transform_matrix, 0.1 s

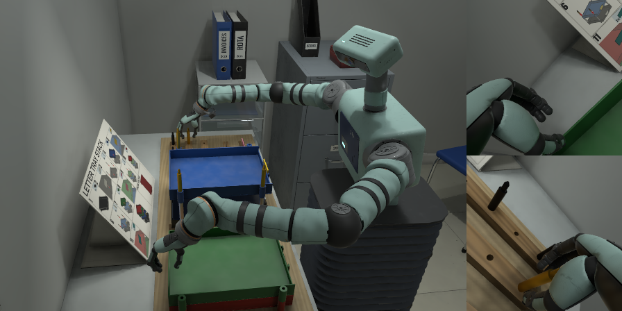R 639 -406 66, 0 0 -100, 100 7 0, 33, tips 12 17 104, 17 62 105, 3 62 105. L 662 370 131, 0 0 -100, -100 -6 0, 28, tips 13 -19 104, 18 -60 105, 4 -59 105. Base. Camera 564 1072 888, -7 -85 -53, -100 6 3
right matrix: -0.069 0.998 0.001 0.639 0.998 0.069 0.004 -0.406 0.004 0.002 -1.000 0.066; gripper: 0.033; thumb: 0.012 0.017 0.104; index: 0.017 0.062 0.105; middle: 0.003 0.062 0.105
left matrix: 0.064 -0.998 0.001 0.662 -0.998 -0.064 -0.003 0.370 0.004 -0.001 -1.000 0.131; gripper: 0.028; thumb: 0.013 -0.019 0.104; index: 0.018 -0.060 0.105; middle: 0.004 -0.059 0.105
base: 0.000 0.000 0.000

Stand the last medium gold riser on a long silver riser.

right matrix: -0.069 0.998 0.001 0.639 0.998 0.069 0.004 -0.404 0.004 0.002 -1.000 0.067
left matrix: 0.064 -0.998 0.001 0.662 -0.998 -0.064 -0.003 0.370 0.003 -0.001 -1.000 0.132
